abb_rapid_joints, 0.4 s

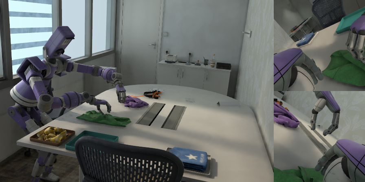R joints 84 37 -67 104 35 -38 29, 581 1 62, 28 26 -92, 69 61 38, 31, tips 15 23 124, 21 70 126, 4 69 125, -13 70 122. L joints 106 44 -75 80 95 -44 -23, 654 133 124, 14 -16 -98, -63 75 -21, 30, tips 15 -24 124, 21 -69 125, 4 -69 125, -12 -70 122. Torso joints 330. Base. Camera 1367 -1882 782, -27 93 -26, 96 29 6
T_ROB_R: MoveAbsJ [83.9,37.3,-67.3,103.9,35.1,-38.2,29.3], vmax, fine, tool0;
T_ROB_R: g_MoveTo 31.1;
T_ROB_R: Set_thumb [14.8,23.5,124.3];
T_ROB_R: Set_index [21.2,69.7,125.7];
T_ROB_R: Set_middle [4.3,69.5,125.2];
T_ROB_R: Set_ring [-12.6,69.9,121.7];
T_ROB_L: MoveAbsJ [106.5,44.3,-75.0,79.9,95.3,-44.4,-23.3], vmax, fine, tool0;
T_ROB_L: g_MoveTo 29.9;
T_ROB_L: Set_thumb [15.0,-24.4,124.4];
T_ROB_L: Set_index [21.0,-69.5,125.3];
T_ROB_L: Set_middle [4.2,-69.1,124.9];
T_ROB_L: Set_ring [-12.2,-70.1,121.9];
Set_torso [330.0];
Set_base [0.0,0.0,0.0];

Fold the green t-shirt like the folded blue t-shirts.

T_ROB_R: MoveAbsJ [91.1,40.0,-68.1,104.6,47.2,-42.5,24.0], vmax, fine, tool0;
T_ROB_R: g_MoveTo 31.3;
T_ROB_R: Set_thumb [14.8,23.6,124.3];
T_ROB_R: Set_index [21.0,69.2,125.8];
T_ROB_R: Set_middle [4.5,69.8,125.2];
T_ROB_R: Set_ring [-12.5,69.8,122.0];
T_ROB_L: g_MoveTo 29.8;
T_ROB_L: Set_thumb [14.8,-23.8,124.6];
T_ROB_L: Set_index [21.0,-69.8,125.3];
T_ROB_L: Set_middle [4.3,-69.9,124.6];
